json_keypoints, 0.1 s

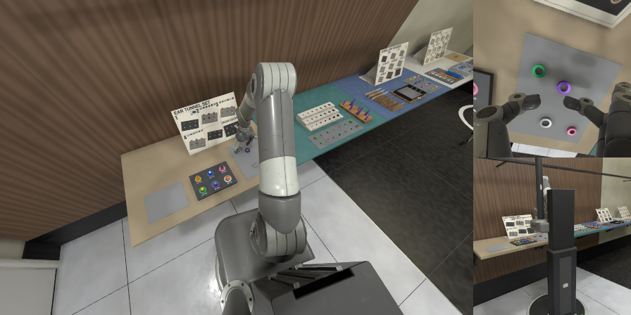R 617 -91 68, 1 -3 -100, 42 -91 3, 38, tips 0 -32 157, 30 118 163, 0 29 160, -30 124 157. Base. Camera 10 136 871, 55 -16 -82, -28 -96 0
{"arm": {"points": [615.8, -86.9, 187.5, 605.0, -64.5, 66.6, 629.4, -116.7, 68.5], "thumb": [0.0, -31.6, 157.4], "index": [30.3, 117.7, 163.0], "middle": [0.0, 29.5, 160.2], "ring": [-30.3, 124.4, 157.1]}, "base": [0.0, 0.0, 0.000]}

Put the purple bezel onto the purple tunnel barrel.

{"arm": {"points": [625.9, -113.8, 171.3, 617.6, -91.1, 50.3, 638.4, -144.9, 52.5], "thumb": [0.0, -31.5, 157.5], "index": [30.3, 125.0, 156.8], "middle": [0.0, 29.3, 160.1], "ring": [-30.3, 124.4, 157.3]}}
